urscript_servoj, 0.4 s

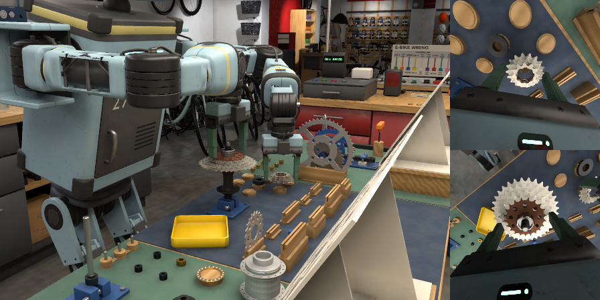R joints 101 10 -89 107 -92 91 -65, 354 26 167, 0 0 -100, 33 95 0, 94. L joints 99 46 -107 109 80 -72 3, 427 222 48, 0 0 -100, 88 47 0, 75. Torso joints 492. Camera 833 -931 451, -44 86 -26, 89 45 0
servoj([1.7623, 0.1795, -1.5530, 1.8606, -1.6087, 1.5941, -1.1293]) # right
rq_move(37) # right
servoj([1.7250, 0.8032, -1.8605, 1.8972, 1.3953, -1.2629, 0.0442]) # left
rq_move(82) # left
set_torso([0.492])

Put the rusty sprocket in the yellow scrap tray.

servoj([1.7555, 0.1769, -1.5593, 1.8631, -1.6172, 1.5890, -1.1247]) # right
rq_move(105) # left
